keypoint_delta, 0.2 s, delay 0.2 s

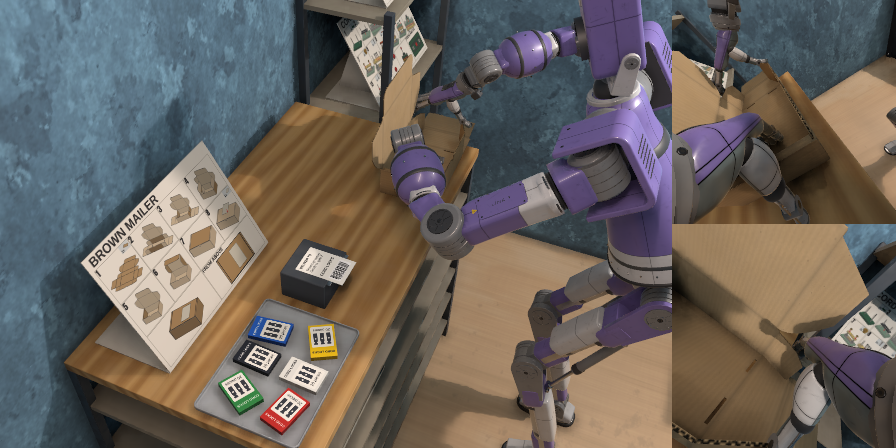R 290 1203 1705, 0 100 0, -94 1 34, 96, tips 13 -37 105, 21 130 107, 4 130 108, -12 131 105. L 204 1222 1435, -5 99 -13, -34 -14 -93, 96, tips 15 12 123, 21 -105 124, 4 -109 124, -12 -107 121. Base. Camera 2067, 0 68 73, 100 0 0

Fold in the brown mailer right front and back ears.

R514504496496500494502500507t512500500i500500500m500499500r500500500 L500507502500496493500503492t500500500i500500500m498494499r500500500 B500500500
